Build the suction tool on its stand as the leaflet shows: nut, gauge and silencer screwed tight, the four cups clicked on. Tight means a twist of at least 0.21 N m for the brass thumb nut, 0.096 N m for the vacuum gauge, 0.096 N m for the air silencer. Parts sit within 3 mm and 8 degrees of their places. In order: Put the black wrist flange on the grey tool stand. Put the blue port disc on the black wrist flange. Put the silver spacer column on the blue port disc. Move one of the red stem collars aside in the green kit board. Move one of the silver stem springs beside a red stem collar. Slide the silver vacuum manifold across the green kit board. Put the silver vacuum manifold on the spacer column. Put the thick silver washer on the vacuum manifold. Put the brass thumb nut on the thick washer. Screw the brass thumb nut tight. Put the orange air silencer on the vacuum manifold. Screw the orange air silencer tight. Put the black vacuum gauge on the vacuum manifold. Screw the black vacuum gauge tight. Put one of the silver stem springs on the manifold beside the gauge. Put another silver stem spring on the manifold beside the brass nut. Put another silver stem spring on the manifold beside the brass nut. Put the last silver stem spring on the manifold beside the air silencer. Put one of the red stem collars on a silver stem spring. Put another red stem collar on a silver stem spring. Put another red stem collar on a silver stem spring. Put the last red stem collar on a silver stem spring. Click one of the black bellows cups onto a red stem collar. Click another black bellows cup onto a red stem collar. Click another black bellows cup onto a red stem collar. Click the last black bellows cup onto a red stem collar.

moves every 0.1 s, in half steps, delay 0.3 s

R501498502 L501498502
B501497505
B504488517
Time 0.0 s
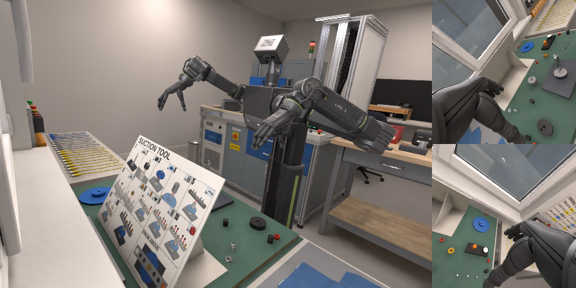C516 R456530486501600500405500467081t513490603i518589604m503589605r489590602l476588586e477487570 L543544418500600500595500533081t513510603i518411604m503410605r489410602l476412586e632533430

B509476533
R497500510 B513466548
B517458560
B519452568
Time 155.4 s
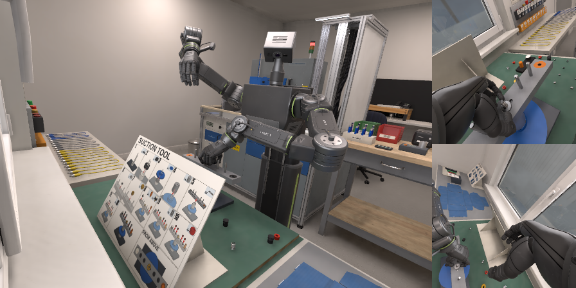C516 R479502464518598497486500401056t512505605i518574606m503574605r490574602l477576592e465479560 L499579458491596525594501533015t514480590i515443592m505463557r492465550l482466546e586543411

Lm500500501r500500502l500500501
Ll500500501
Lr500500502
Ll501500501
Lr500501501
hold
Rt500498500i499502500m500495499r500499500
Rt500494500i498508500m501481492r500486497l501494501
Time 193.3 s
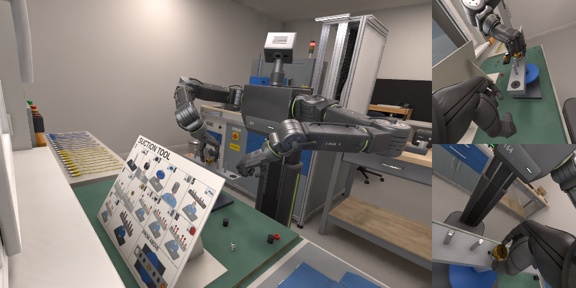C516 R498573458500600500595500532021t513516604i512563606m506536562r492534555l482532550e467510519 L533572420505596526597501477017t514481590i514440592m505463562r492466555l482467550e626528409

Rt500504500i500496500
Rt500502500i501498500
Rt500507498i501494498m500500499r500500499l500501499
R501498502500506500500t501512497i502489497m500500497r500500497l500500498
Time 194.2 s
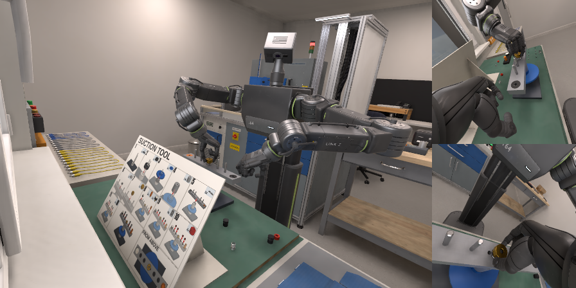C516 R498573458500600501596500527012t513522604i513557605m506536560r492534553l482533548e467510519 L533572420505596526597501477017t514481590i514440592m505463562r492466555l482467550e626528409

R499498504499626498500e486438565
R501498502498626499500t504513497m500500497r500500498l500500498
R503498503498620499500
R503496503497586497500
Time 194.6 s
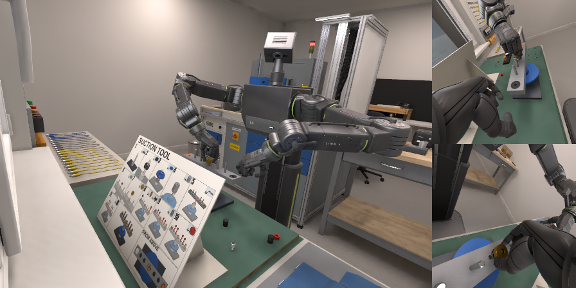C516 R498573458499600501594502466012t511522604i513556605m506536557r492534551l483533546e461505531 L533572420505596526597501477017t514481590i514440592m505463562r492466555l482467550e626528410

R501496504m500501499r500501498l500501499
hold
hold
hold
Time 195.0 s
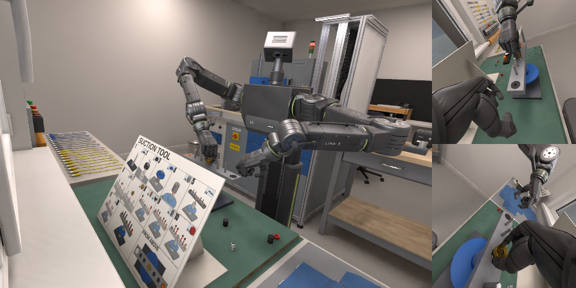C516 R498573458500600501553501415012t512522604i513556605m506536554r492534549l482533544e466486534 L533572420505596526597501477017t514481590i514440592m505463562r492466555l482467550e626528409

hold
hold
Rt503510498i501491498r500501499l500501499
Rt501503499i500497499r500501500l500501500
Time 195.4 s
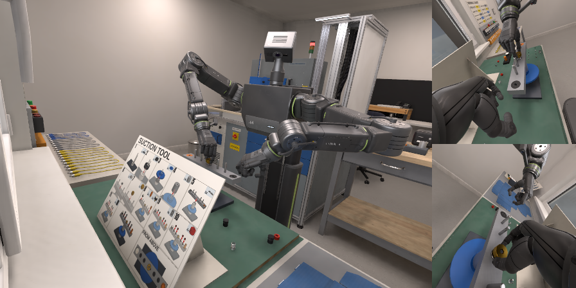C516 R498573458501600500547500412012t512522604i513556605m506537553r492535548l482534544e468483533 L533572420505596526597501477017t514481590i514440592m505463562r492466555l482467550e626528409

Rt500499500i500501500r500499500l500500501
R501498502t500499500i500501500r500499500l500499501
Rt500498500i500502500
Rt500498500i500502500
Rt500496500i500504500
Ri500502500m500500501r500500501
Ri500502500m500499505l501499502
Rt501499500m500499506r500500504l501499504
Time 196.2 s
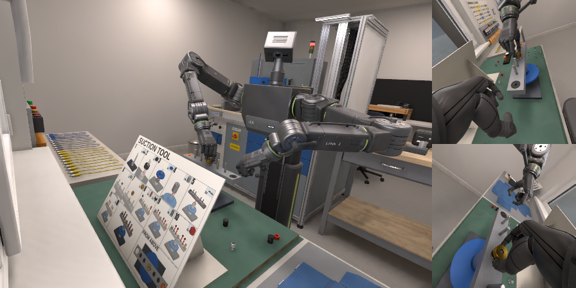C516 R498573458501600500547500412017t512519604i513559605m506537553r492534547l481534544e468483533 L533572420505596526597501477017t514481590i514440592m505463562r492466555l482467550e626528410

Ri500501500m500499506
Rm499500504l500500503
R501498502500494500500m499500503r500501503
R501500502500462500500e459574522
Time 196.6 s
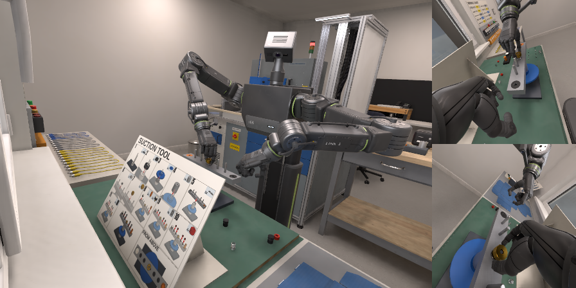C516 R498573458501600500547500412020t512516604i513562605m506536558r492534550l482533546e468483533 L533572420505596526597501477017t514481590i514440592m505463562r492466555l482467550e626528409

R499500502499424502500r500500502l500500502
R496500505500394500500e448646508
R495498505501380498500r500499501
R496498505499376498500e500596448
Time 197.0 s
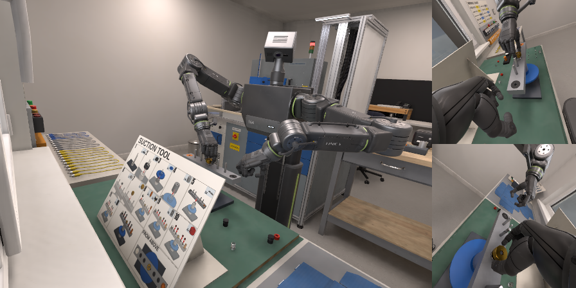C516 R498573458500600501556501417021t513516604i513563605m505536562r492535553l482533549e466485534 L533572420505596526597501477017t514481590i514440592m505463562r492466555l482467550e626528409

R503498503499374498500r500500501
R503498503499374498500r500500501e537542413
R503500503501380498500e549514406
R501498502502414499500
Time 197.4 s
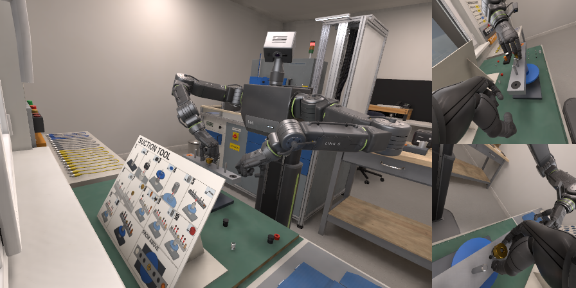C516 R497573458499600501595501469021t513516604i513563605m505536562r492534555l482533550e460506533 L532572420505596526597501477017t514481590i514440592m505463562r492466555l482467550e626528409

R502496501502452501500
hold
hold
hold
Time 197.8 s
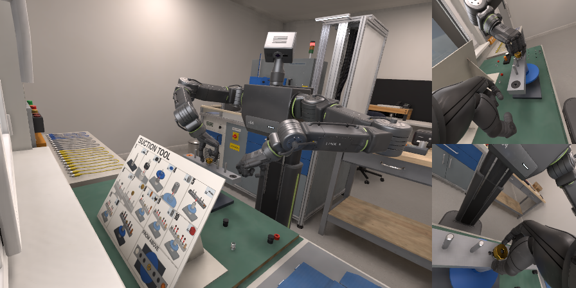C516 R498573458500600500597500525021t513516604i513563605m505536562r492534555l482533550e466511520 L533572420505596526597501477017t514481590i514440592m505463562r492466555l482467550e626528409

hold
R501500502t500505500i500495500
Ri500490500
R501502502t500505500i500495500
Rt500504500i500497500
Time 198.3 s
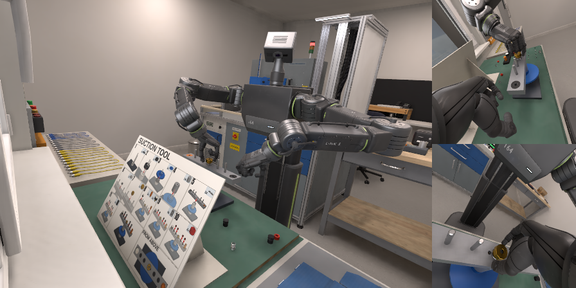C516 R498573458500600501594500533021t513516604i513563605m505536562r492534555l482533550e467511518 L533572420505596526597501477017t514481590i514440592m505463562r492466555l482467550e626528409

Rt500503499i500496499
Rt500507498i501490498m500501499r500500499l501500499
Rt501512497i502485496m501500497r500500497l501500498
Rt501513497i502485496
Rm500500497l501500498
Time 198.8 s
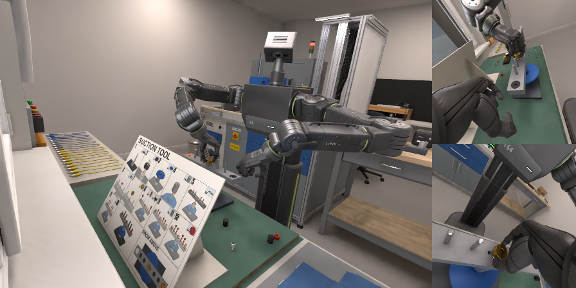C516 R498573458500600501595500533014t513521604i512558606m505536562r492534555l482533550e467511518 L533572420505596526597501477017t514481590i514440592m505463562r492466555l482467550e626528409

Rm500500497r500500498l501500498
R499498504498520499500t500511498i502488497r500500498e492492512
R499498504500558500500t499506499i501492498m500500497r500500498l500500498
R499498504500594500500t499505499i501493499r500500498l500500498e465476565
R499500502500616500500t500507498i501492498m500501498
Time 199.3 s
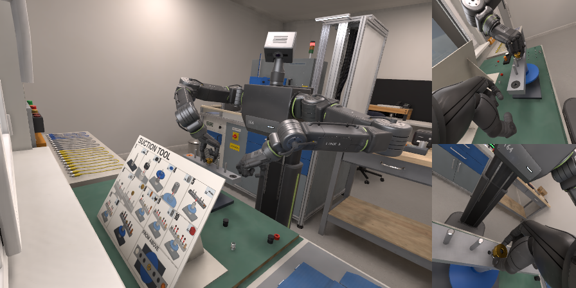C516 R498573458500600501595500533012t513521604i512556605m505536558r492534553l483533548e467511518 L533572420505596526597501477017t514481590i514440592m505463562r492466555l482467550e626528409

R499498502498624499500t502508498i502490498r500501498l500501499e470454579
R499498502498626499500t503509498i502489497m500501499l500501499e478452573
R499498502498626499500t503511498i502488497m500501499l500501499
R504498501498626499500t502512497i501486496r499501499l500501499e533378515
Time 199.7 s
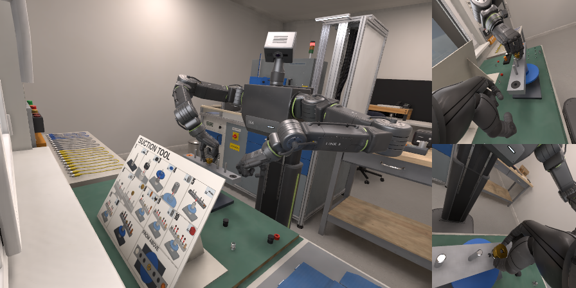C516 R498573458499600501600501501013t511521604i513557606m505536555r492534550l483533545e463507526 L533572420505596526597501477017t514481590i514440592m505463562r492466555l482467550e626528409

R501496502497604497500t502513497m500500499r499501499
R501496504497566497500l500501499
Rt503515496i501488496r500501499
Rt503513497i501490497
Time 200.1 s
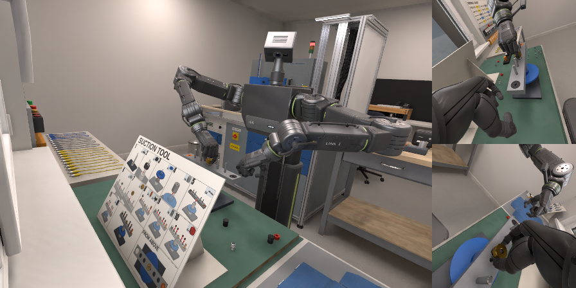C516 R498574457499600502570502429013t512521604i514555605m506538554r492535548l482534544e462496535 L533572420505596526597501477017t514481590i514440592m505463562r492466555l482467550e626528409

Rt503508498i501495498
Rt503507499i501496499m500500501
Rt502505499i501496499r500500501
Rt500501500i500498500r500500501
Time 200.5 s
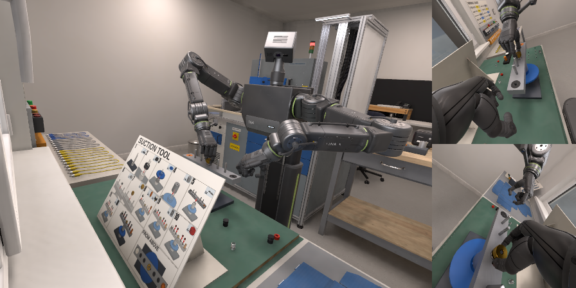C516 R498573458501600501547500412013t511521604i513555605m506538553r491536547l482535543e468483533 L533572420505596526597501477017t514481590i514440592m505463562r492466555l482467550e626528409

Rt500499500i500499500m500500499r500500499
Rt500499500i500501500m500500499r500500499
Rt500498500i500501500
Rt500498500i500502500
Rt500496500i500505500m500500502r500500501l500500501
Rt501497500m500499505r500498503l500498502
Rt501499500m500500505r500498505l500498504
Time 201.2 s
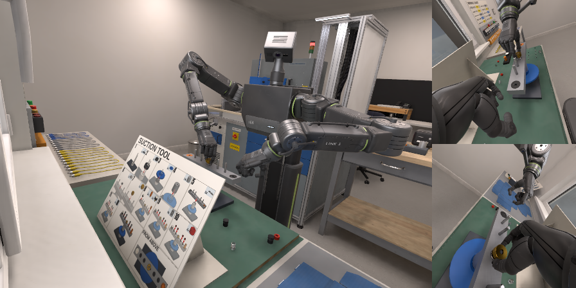C516 R498573458501600501547500412017t512518604i513558605m506538553r492536547l482535543e469483533 L533572420505596526597501477017t514481590i514440592m505463562r492466555l482467550e626528409

Rm500500505r500499503l500499503
Rm500500505r500500502
Rr500500502l500500501
R501498502500494500500l500500501
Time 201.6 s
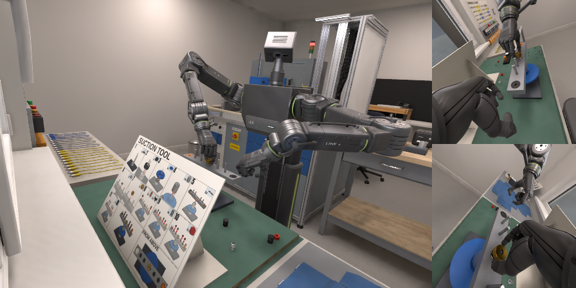C516 R498573458501600501547500412021t512516604i513562605m506537557r492534551l482533546e469483533 L533572420505596526597501477017t514481590i514440592m505463562r492466555l482467550e626528409

R503500503500462500500e456574523
R501500502500424500500r500500502l501500501
R496500505500394500500m500500501l501500501e444650514
R493500504499380498500l500500501e474628480
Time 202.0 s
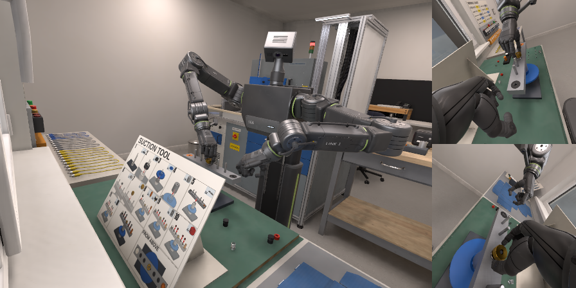C516 R498573458500600501549501413021t513516604i513562605m506537562r492534553l482533547e468483533 L533572420505596526597501477017t514481590i514440592m505463562r492466555l482467550e626528409

R495498505499376498500r500500501l500500501
R501498502499374498500l500500501e523564425
R504498501501374498500
R506498502501380498500l500500501e549514404
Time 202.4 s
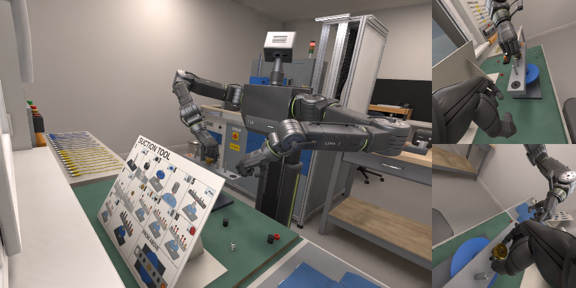C516 R497574458499600501588501452021t513516605i513562605m506537562r492534555l482533549e460503535 L532572420505596526597501477017t514481590i514440592m505463562r492466555l482467550e626528409

R504496501501412498500
hold
hold
hold
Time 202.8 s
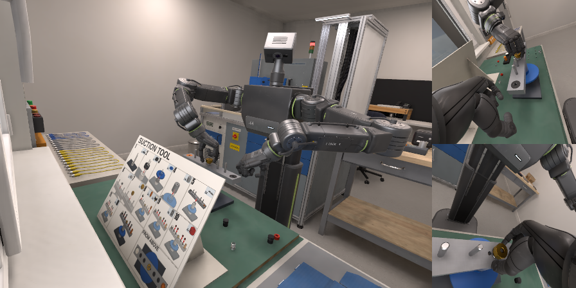C516 R498573458500600500598500520021t513516605i513562605m506537563r492534555l482533550e464512523 L533572420505596526597501477017t514481590i514440592m505463562r492466555l482467550e626528409

hold
hold
R501500502t500505500i500495500
R501500504
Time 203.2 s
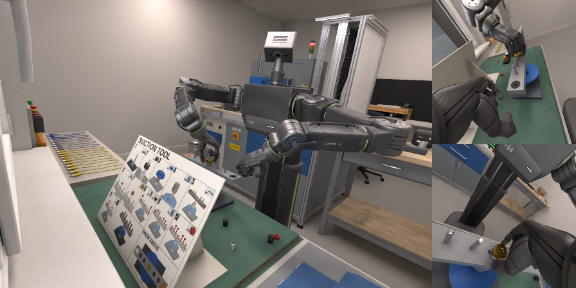C516 R498573458500600501594500533021t513516605i513562605m506537563r492534555l482533550e467511518 L533572420505596526597501477017t514481590i514440592m505463562r492466555l482467550e626528409

Rt500505500i500494500
Rt500504500i500494500
Rt500502499i500497499
Rt500507498i501493498m500500499r500500499l501500499
Rt501512497i502488496m500500497r500500497l501500498
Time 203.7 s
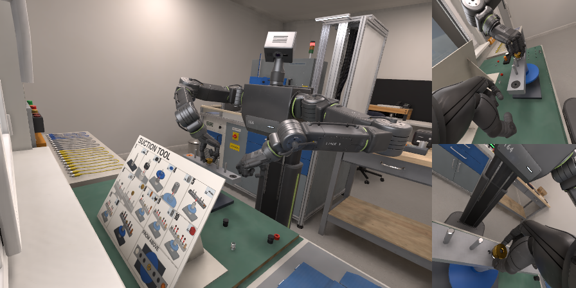C516 R498573458500600501595500533015t513520605i513558606m506537563r492534555l482533550e467511518 L533572420505596526597501477017t514481590i514440592m505463562r492466555l482467550e626528409

Rt501514497i502486496
Rm500500497l500500498
R501498504m500500497r500500498l500500498
R501498504500520500500r500500498e495490511
R501498504499558502500m500500497r500500498l501500498
R501498504500594500500
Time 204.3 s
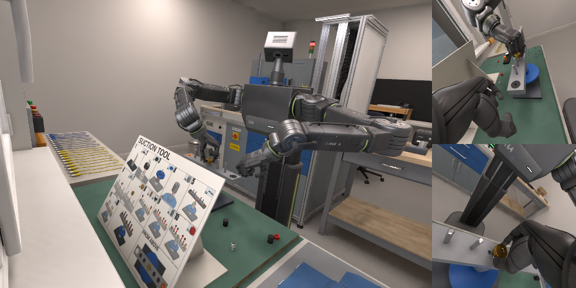C516 R498573458500600501595500533012t513522604i512557605m506537559r492534553l482533548e467511518 L533572420505596526597501477017t514481590i514440592m505463562r492466555l482467550e626528409

R501498504500616500500m500500497r500500498l500500498e464466579
R501498504499624498500
R501498504498626499500e481446569
R501498502498626499500t504513497m500501498r500501498l500501499
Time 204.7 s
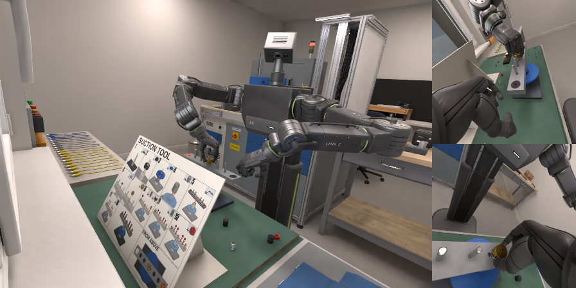C516 R498573458499600501600501509012t512521604i513556605m506537556r492534551l483533546e465509523 L533572420505596526597501477017t514481590i514440592m505463562r492466555l482467550e626528409

R503498503498626499500
R501498502497604497500
R501496504497566497500
hold
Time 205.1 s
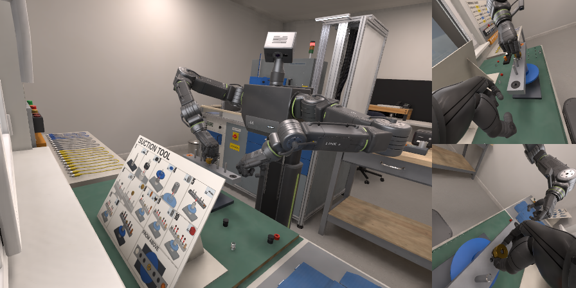C516 R498574458499600502576502435013t511522604i513556605m506538553r492534548l482534544e461500535 L533572420505596526597501477017t514481590i514440592m505463562r492466555l482467550e626528410

Rt505514496i502489497r499501499l500501499
hold
hold
Rt503510498i501491498
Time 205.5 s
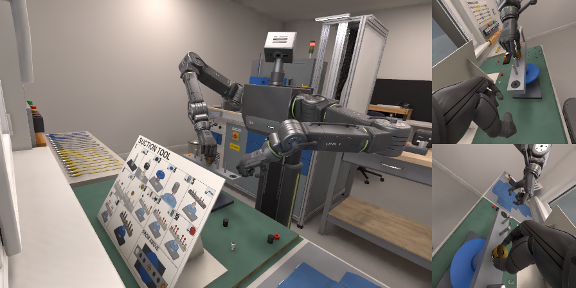C516 R498573458501600501547500412013t511521604i513556605m506538553r492535548l482534544e468483533 L533572420505596526597501477017t514481590i514440592m505463562r492466555l482467550e626528409

Rt501503499i500497499
Rt500499500i499500500
Rt500498500i500501500
Rt500498500i500501500
Rt500498500i501502500
Rt500496500i500504500
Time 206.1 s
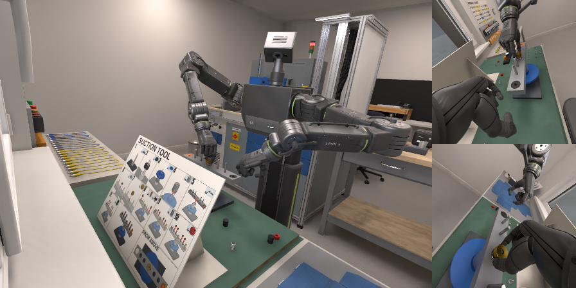C516 R498573458501600500547500412015t512520604i512558605m506538553r491535547l482535543e469482533 L533572420505596526597501477017t514481590i514440592m505463562r492466555l482467550e626528409

Ri500503500m500500501r500499501l500499501
Ri500502500m500499504r501498503l500500503
Rt501499500i500501500m500500505r500499505l500499503
Rt501500500m500500505l501499505
Rm499500505r500500502
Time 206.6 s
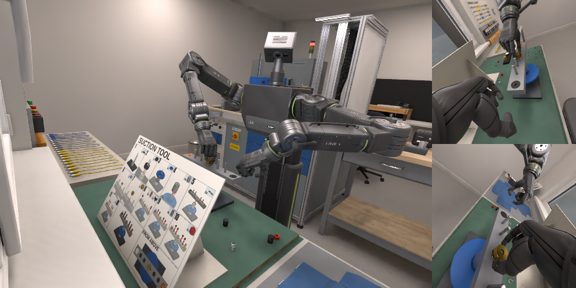C516 R498573458501600501547500412021t511516604i513561605m506538553r491535547l482535543e469482533 L533572420505596526597501477017t514481590i514440592m505463562r492466555l482467550e626528409

R501500502500494500500r500500502l500500502
R504500501500460500500i500501500m500499503l500500501e454576523
R501500502500422500500r500500502l500500501
R497500503500394500500r500500502l501499502e445646512
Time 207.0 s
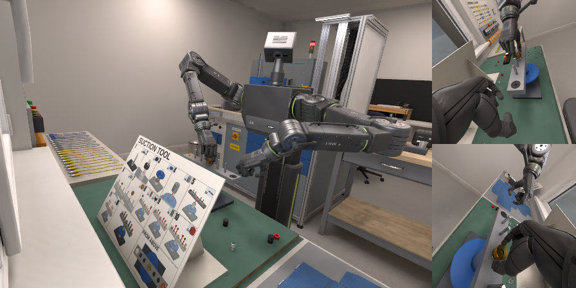C516 R498573458501600501547500412021t512516604i513562605m505537560r492534552l482534548e469482533 L533572420505596526597501477017t514481590i514440592m505463562r492466555l482467550e626528409

R492500506499380498500m500500501l500500501
R496498505499376498500r500500502l500499501e501590451
R503498503499374498500r500500501
R504496501501374498500e537544411
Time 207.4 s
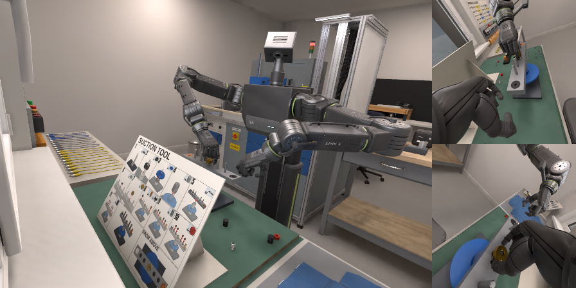C516 R498574458499600501578502438021t512516604i513563605m506536562r492534554l482533550e461498536 L532572420505596526597501477017t514481590i514440592m505463562r492466555l482467550e626528409

R504498501501380498500e549516406
R504498501502414499500
R503498503502452501500
hold
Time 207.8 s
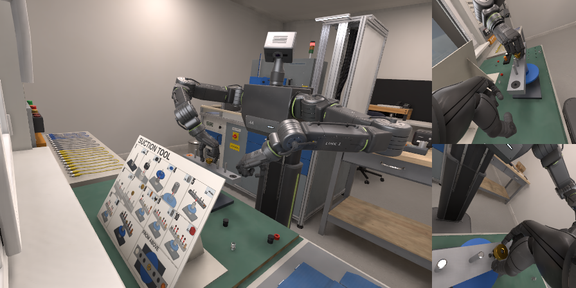C516 R498573458500600500600500504021t512516604i513563605m505537562r492534555l482532550e462511527 L533572420505596526597501477017t514481590i514440592m505463562r492466555l482467550e626528409

hold
R499498504
hold
Rt500505500i500494500
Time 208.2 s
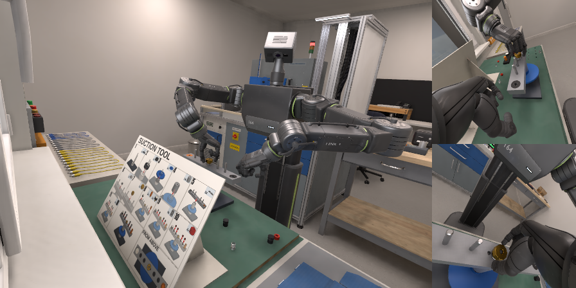C516 R499573458500600501595500532021t512516604i513563605m505537562r492534555l482532550e467511518 L533572420505596526597501477017t514481590i514440592m505463562r492466555l482467550e626528409

R499498502t500510500i500490500
Rt500505499i500496499l500500499
Rt501508498i501493498m500500498r500500498l501500498
R499500502498522499500t501512496i502488496m500500497e492494512
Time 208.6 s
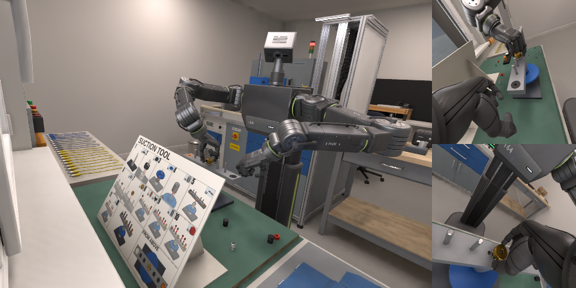C516 R498573458500600501594500533018t513518604i513560605m505536562r492534555l482532550e467511518 L533572420505596526597501477017t514481590i514440592m505463562r492466555l482467550e626528409

R499498502498558499500t501512497r500500497l501501498
R499498504500594500500t501512497m500500497l501500498e465476565
R499498504500614500500m500500497r500500498
R499498504500624500500r500500498l500500498
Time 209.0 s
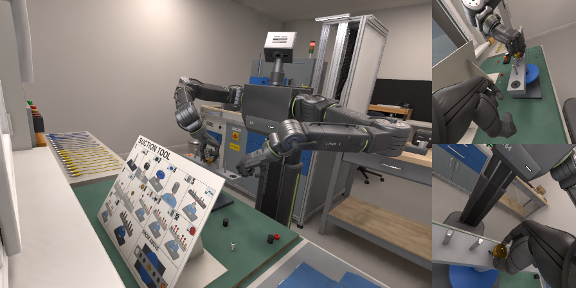C516 R498573458500600501596500528013t513522604i513557605m505537560r492534554l482533549e467510518 L533572420505596526597501477017t514481590i514440592m505463562r492466555l482467550e626528409

R499496504498626499500m500500497r500500498l500500498
R501496502498626499500
R503496503496626499500t503511498m500500498r500500498l500500498
R501496502497604497500m500500498r500500498
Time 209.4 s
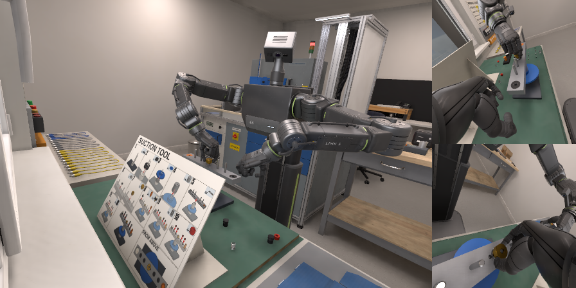C516 R498574458499600502594502466012t511522604i514557605m505537557r492534551l483533546e462506530 L533572420505596526597501477017t514481590i514440592m505463562r492466555l482467550e626528410

R501496504497566497500
hold
Rt504513497m500501499r500501499l500501499
hold
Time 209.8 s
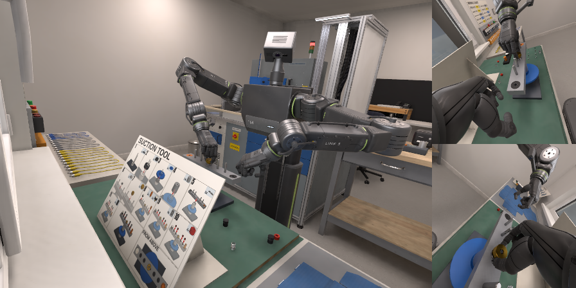C516 R498573458500600501553501415012t512521604i514556605m505537554r492534549l482533544e465489535 L533572420505596526597501477017t514481590i514440592m505463562r492466555l482467550e626528409

hold
Rt502509498i500492498
Rt501503499i500497499
Rt500499500i500501500
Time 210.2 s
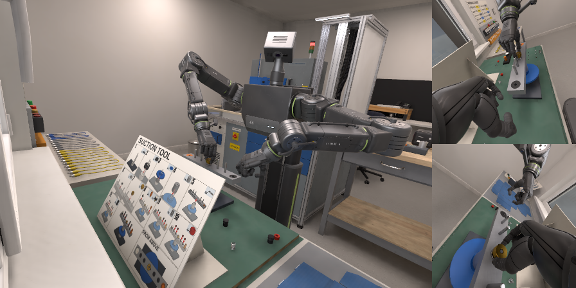C516 R498573458501600501546500411013t512522604i514556605m505537553r492534548l482534543e468483533 L533572420505596526597501477017t514481590i514440592m505463562r492466555l482467550e626528409

Rt500499500
Rt500498500i501502500
Rt500498500i500502500
Rt500497500i500502500
Rt500497500m500499502r500500502l500500501
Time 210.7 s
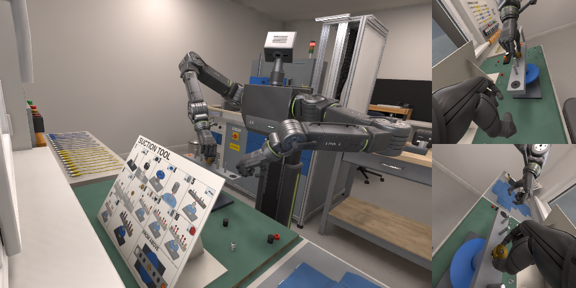C516 R498573458501600501547500412015t512520604i513558605m505538553r492534548l482534543e468483533 L533572420505596526597501477017t514481590i514440592m505463562r492466555l482467550e626528409

Rt501498500i500502500m500499506l500499504
Ri499502500m500499506r500499505
R501498502500494500500m500500505r500499503
R502500501500460500500m500500504e456576523
R499500502500422500500r500500502l500500501
R497500503500394500500l500500501e445650512
